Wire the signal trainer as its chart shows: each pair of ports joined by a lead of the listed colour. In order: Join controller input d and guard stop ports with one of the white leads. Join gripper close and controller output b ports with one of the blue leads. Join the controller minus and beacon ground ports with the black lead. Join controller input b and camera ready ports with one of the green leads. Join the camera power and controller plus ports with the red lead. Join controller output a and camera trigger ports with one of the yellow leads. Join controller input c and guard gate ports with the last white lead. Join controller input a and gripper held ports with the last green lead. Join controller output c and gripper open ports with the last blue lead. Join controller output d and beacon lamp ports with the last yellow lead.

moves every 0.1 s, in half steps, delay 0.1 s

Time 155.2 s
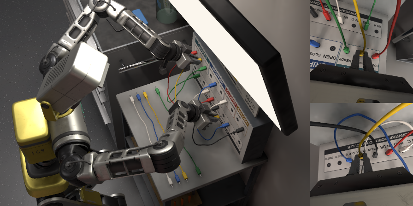C556 R558874489568567529461500592012e506805410 L541849541569567529461500592012e447799569

R520500509
R526502510502500498500e500500516
R528502510501500496500e502504516
R524502511
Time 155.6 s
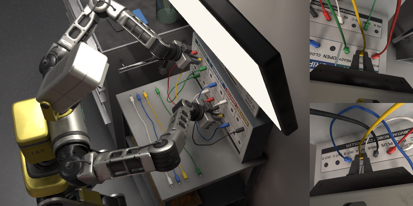C556 R562874490569567529461500592012e507805413 L541849541569567529461500592012e447799569

hold
hold
R507500503500498500500
R498500498
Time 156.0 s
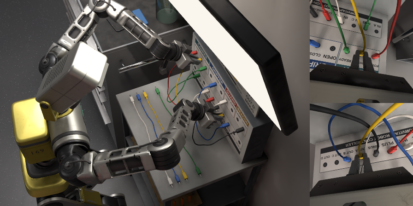C556 R562874490569567529461500592012e507805412 L541849541569567529461500592012e447799569

R496500499
hold
R496500501500500502500
hold
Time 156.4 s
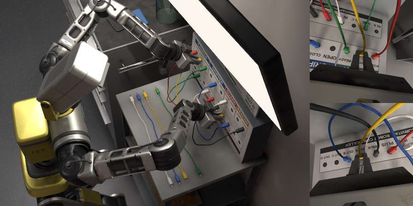C556 R562874490569567529461500592012e507805412 L541849541569567529461500592012e447798569

hold
R498500500500500500510 L502500500500500500510
R500500502 L500500500
R498496498 L496498499
R491492495 L490494497
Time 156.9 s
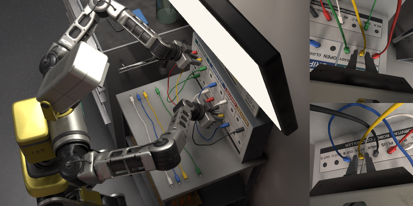C556 R562874491569567529461500592022e507805412 L541849541569567529461500592022e447798569

R478484489 L477486491
R465480481 L462482485
R449478471500502500500 L443482480500498500500e473478506
R434480463500506502500 L428486476500494500500
